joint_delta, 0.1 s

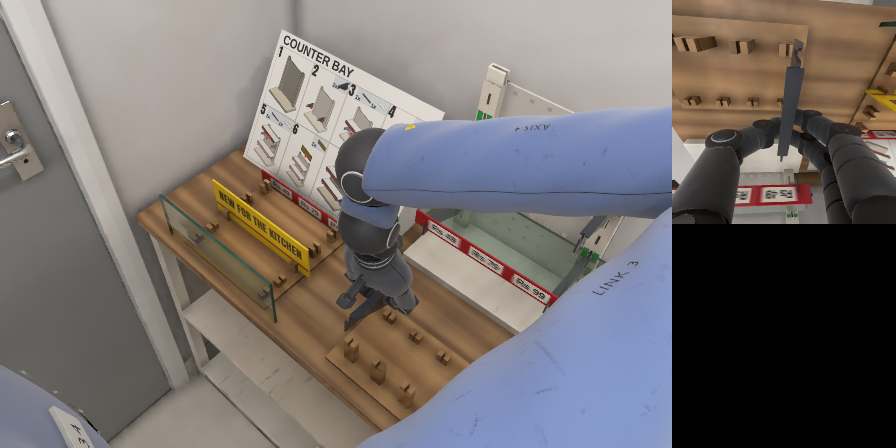R joints 103 20 -120 124 -62 -21 104, 634 -9 121, 30 5 -95, 4 100 7, 0, tips 0 -10 175, 15 10 177, -15 9 178. Torso joints 681. Camera 152 -311 934, 50 43 -75, 65 -76 0

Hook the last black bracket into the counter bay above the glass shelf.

R527509525473491552467500t500518490i500484493m500484493
